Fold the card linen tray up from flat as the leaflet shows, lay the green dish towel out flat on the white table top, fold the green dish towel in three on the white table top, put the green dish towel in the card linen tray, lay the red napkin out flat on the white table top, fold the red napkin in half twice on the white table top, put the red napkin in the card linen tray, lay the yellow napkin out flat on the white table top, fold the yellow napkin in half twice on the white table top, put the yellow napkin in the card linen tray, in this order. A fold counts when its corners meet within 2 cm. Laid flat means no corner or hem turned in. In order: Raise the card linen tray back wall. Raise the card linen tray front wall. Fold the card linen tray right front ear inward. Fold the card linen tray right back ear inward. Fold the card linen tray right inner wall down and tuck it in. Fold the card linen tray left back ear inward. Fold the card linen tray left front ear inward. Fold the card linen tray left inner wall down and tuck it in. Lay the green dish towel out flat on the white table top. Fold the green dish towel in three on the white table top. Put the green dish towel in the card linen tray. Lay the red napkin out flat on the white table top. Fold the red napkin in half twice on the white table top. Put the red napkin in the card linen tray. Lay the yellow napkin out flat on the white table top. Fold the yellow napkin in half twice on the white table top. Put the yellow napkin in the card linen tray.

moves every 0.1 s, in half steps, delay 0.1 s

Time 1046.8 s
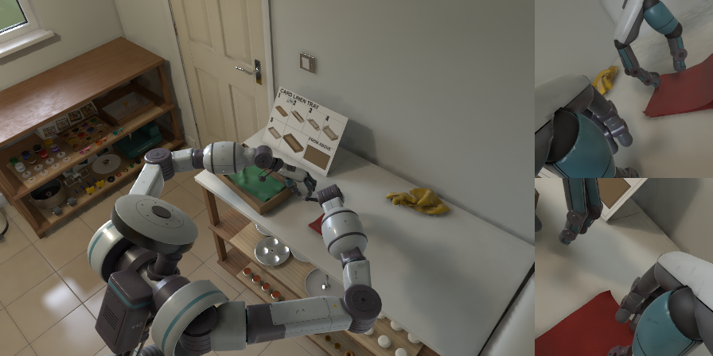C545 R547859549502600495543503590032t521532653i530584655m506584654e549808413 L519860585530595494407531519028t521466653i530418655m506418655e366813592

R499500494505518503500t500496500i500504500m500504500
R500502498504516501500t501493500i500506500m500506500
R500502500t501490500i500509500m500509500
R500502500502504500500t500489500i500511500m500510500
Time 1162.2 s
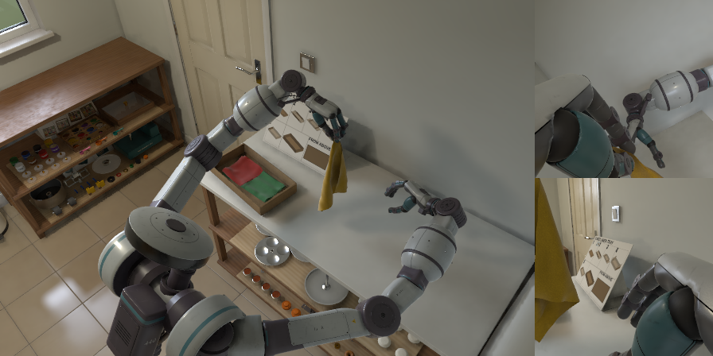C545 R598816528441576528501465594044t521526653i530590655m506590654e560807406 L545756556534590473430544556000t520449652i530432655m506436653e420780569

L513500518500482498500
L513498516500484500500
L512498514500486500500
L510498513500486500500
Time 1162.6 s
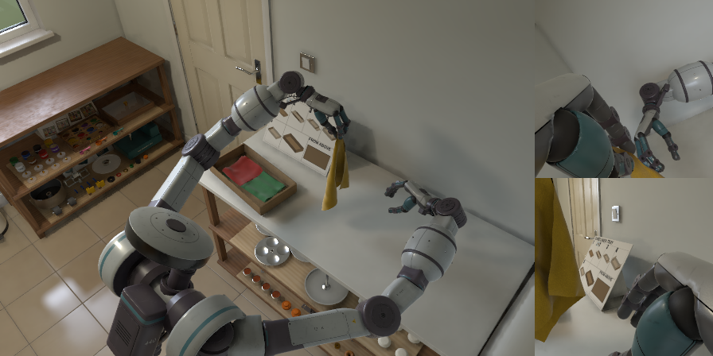C545 R598816528441576528501465594044t521526653i530590655m506590654e560807406 L548756560537590477423544547000t520449652i530432655m506436653e418779569

L508502511502486500500e485490506
Re500496498 L505500509502488498500
L503500508e492498503
hold
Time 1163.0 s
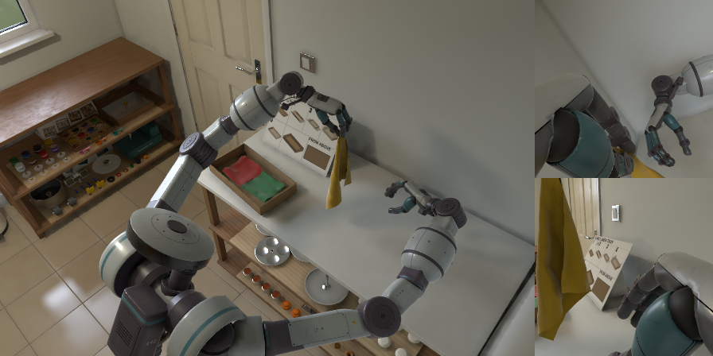C545 R598817528441576528501466594044t521526653i530590655m506590654e561808406 L550757563539590481419543540000t520449652i530432655m506437653e415778570

hold
hold
hold
hold
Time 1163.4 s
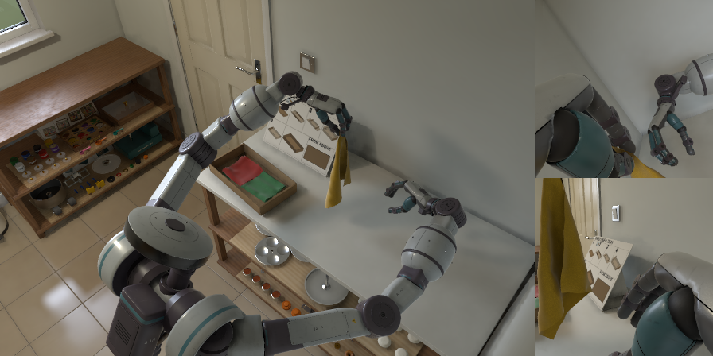C545 R598817528441576528501465594044t521526653i530590655m506590654e560806406 L550756563540590481419544539000t520449652i530432655m506437653e415778570

hold
hold
hold
hold
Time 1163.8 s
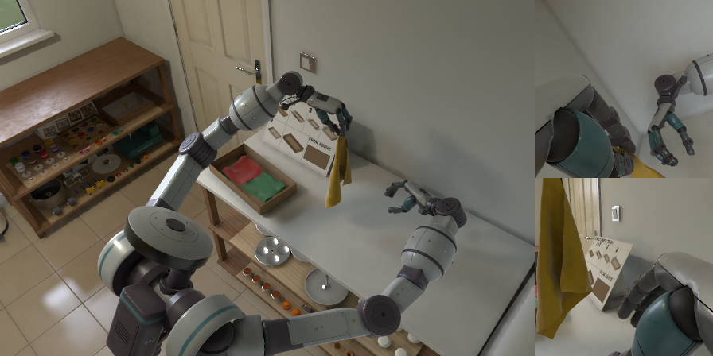C545 R598816528441576528501465594044t521526653i530590655m506590654e560806406 L550756563540590481419544539000t520449652i530432655m506437653e415778570

hold
hold
hold
hold
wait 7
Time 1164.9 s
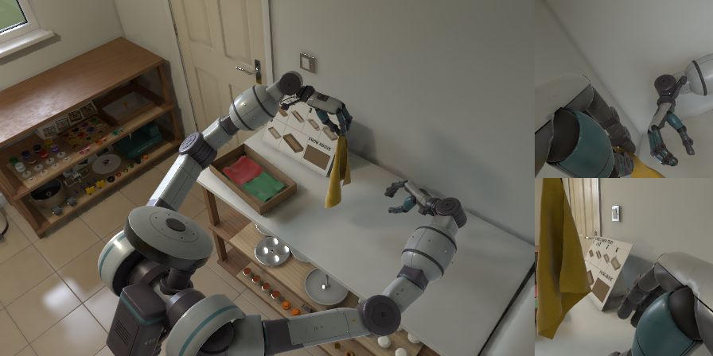C545 R598816528441576528501465594044t521526653i530590655m506590654e560806406 L550756563540590481419544539000t520449652i530432655m506437653e415778570

hold
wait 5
R496498499498508502500
R493496497496516503500
R493494495494522503500i500499500
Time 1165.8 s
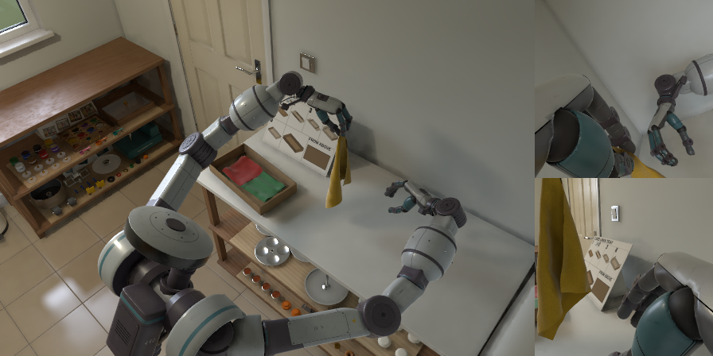C545 R598816528441576529502466594044t521526653i530590655m506590654e561807405 L550756563540590481419544539000t520449652i530432655m506436653e415778570

R491494495494522503500
R490494498494522503500
R488496498496522503500
R488494498496524503500
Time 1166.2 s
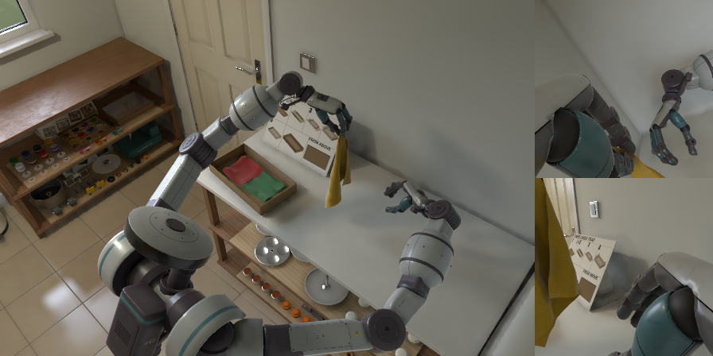C545 R596815527445576534517470594043t521526653i530590655m506590654e562807394 L550756563540590481419544539000t520449652i530432655m506437653e415778570

R487494496494526503500
R486492498495528505500t500501500
R484494498495528505500e502476449
R484496498492530503500
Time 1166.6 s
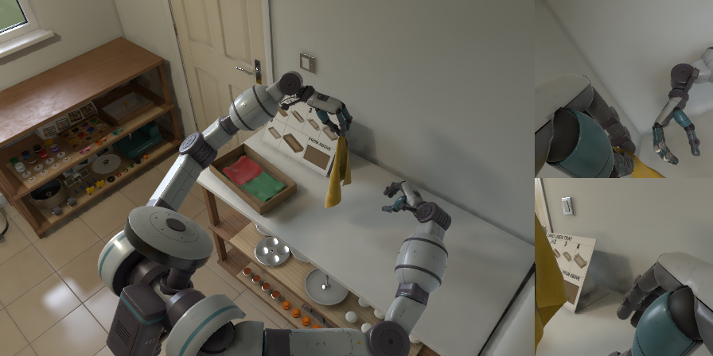C545 R594814527449576541535475590043t521526653i530589655m506590654e562806384 L550756563540590481419544539000t520449652i530432655m506437653e415778570

R484494498492530503500t500501500i500499500m500499500
R480492499492532503500
R478494499492534503500
R476492500492534503500
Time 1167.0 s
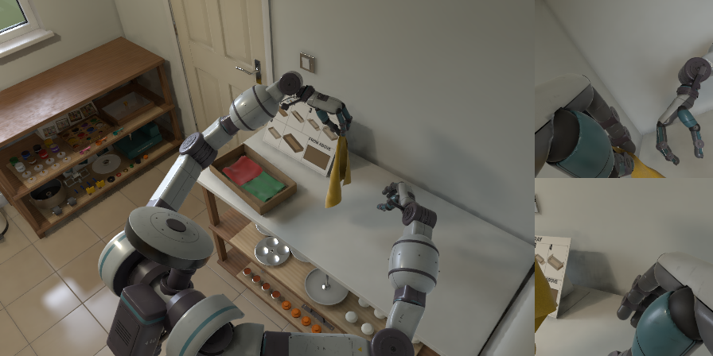C545 R590813527457577547554481582042t521527653i530589654m506589654e562799375 L550756563540590481419544539000t520449652i530432655m506437653e415778570

R476494500491534505500
R474496502491536505500e498458486
R472496502491538505500e497458494
R470494503495536505500e498470498
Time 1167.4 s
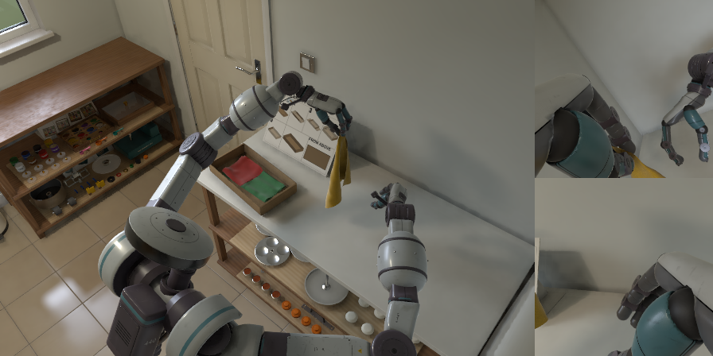C545 R586812528467579552574487566041t521527653i530589654m506589654e562791370 L550756563540590481419544539000t520449652i530432655m506437653e416778570

R470490505499536506500t500501500i500499500m500499500 L500494500500500500500
R466502503503536508500t500503499i500498500
R467494507509534509500t500501500i500499500
R467498507510532511500t500503500i500499500 L500500500
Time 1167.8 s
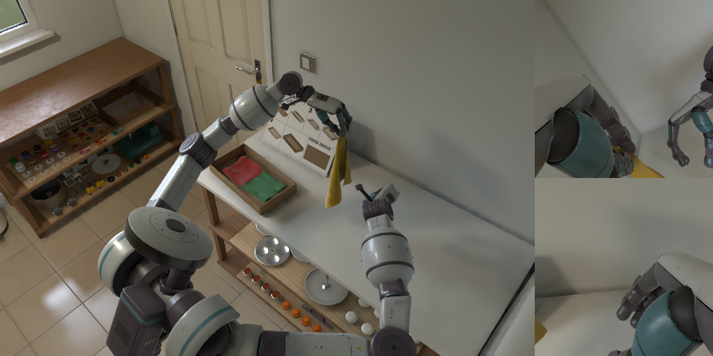C545 R580811528477578559589492545039t522528653i530588654m506588654e562787370 L550756563540590481419544539000t520449652i530432655m506436653e416778570

R465498507510532511500t500499500
R465498507509532509500e503500518
R467500507509530509500t500499500m500499500
R471500506509528509500
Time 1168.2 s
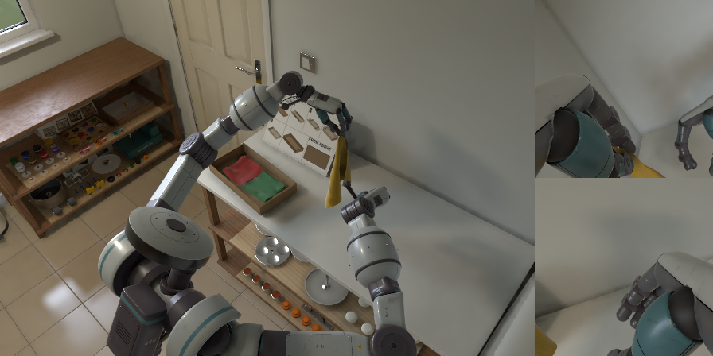C545 R573810530487571569597495523038t522529653i530587654m506588654e562788372 L550756563540590481419544539000t520449652i530432655m506437653e416778570

R473502508511526508500t500501500
R475506506515516506500
R477506506521508503500
R478504503525504502500
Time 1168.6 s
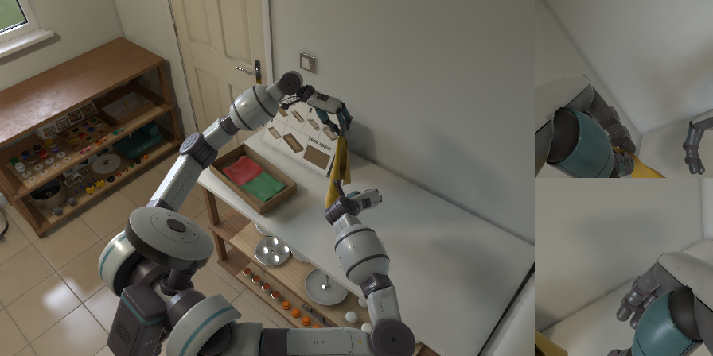C545 R568810532496564576600499506037t522529653i530587654m506587654e562790376 L550756563540590481419544539000t520449652i530432655m506437653e416778570

R480506503525502502500
R482506503522502501500e498526490
R486504504522502501500e499524492
R484504504522502501500e499526494
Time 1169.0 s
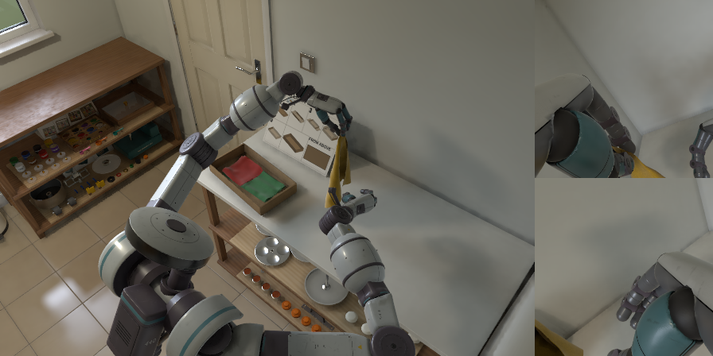C545 R564810533497551586600500503037t522529653i530587654m506587654e562797374 L550756563540590481419544539000t520449652i530432655m506437653e416778570

R486508502520502501500
R490502502
R496502501504500501500
hold
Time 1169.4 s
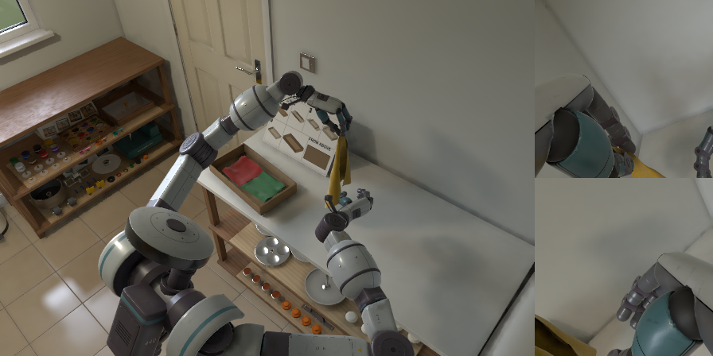C545 R561811534498539592600500502037t522529653i530587654m506587654e562801373 L550756563540590481419544539000t520449652i530432655m506437653e416778570

hold
hold
R499484506m500499500
R498464510t500503500i500498500
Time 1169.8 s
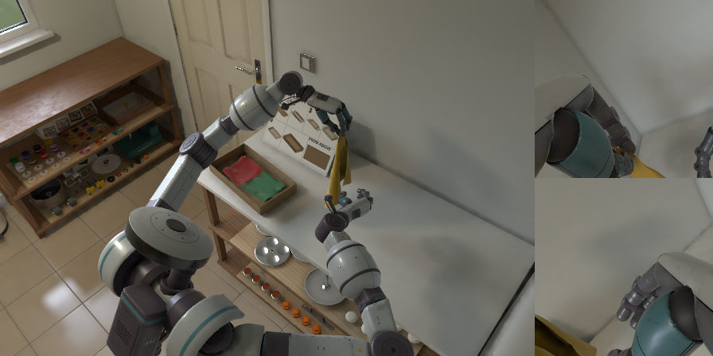C545 R561810534498539592600500502037t522529653i530587654m506587654e562801373 L550756563540590481419544539000t520449652i530432655m506437653e416778570

R495450519t500501500i500499500
R496450525t500501500e502474528
R495452533t500505499i500497499m500498500e502472538
R498456539t500502500i500498500e502474542
